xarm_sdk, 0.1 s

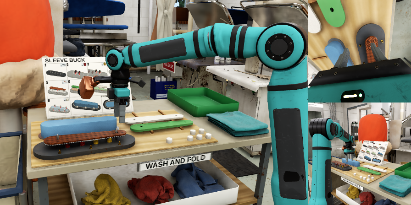R 719 80 103, 0 1 -100, -86 51 0, 64. Base. Camera -37 863 490, 58 -76 -29, -79 -61 4
arm.set_servo_cartesian([719.3, 80.4, 103.1, -180.0, 0.4, -120.7])
arm.set_gripper_position(498)
base.move(0.0, 0.0, 0.0)

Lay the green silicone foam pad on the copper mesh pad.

arm.set_servo_cartesian([699.6, 1.9, 100.0, -179.7, 0.0, -120.7])
